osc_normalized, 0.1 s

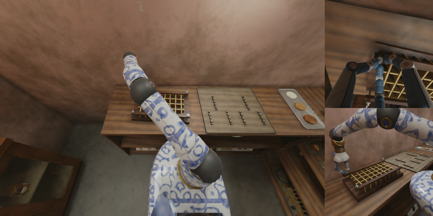R 575 331 96, 0 0 -100, -37 -93 -1, 8, tips 0 -9 143, 21 7 147, -3 4 140. Base. Head 0 57. Camera 9 151 729, 54 0 -84, 0 -100 0

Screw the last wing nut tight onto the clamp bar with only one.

[0.006, -0.014, 0.013, -0.003, -0.010, 0.316, 0.89, 0.000, 0.000, 0.000, 0.045, 0.002, 0.011, -0.001, 0.012, 0.000, 0.000, 0.000, 0.000, 0.000, 0.000]
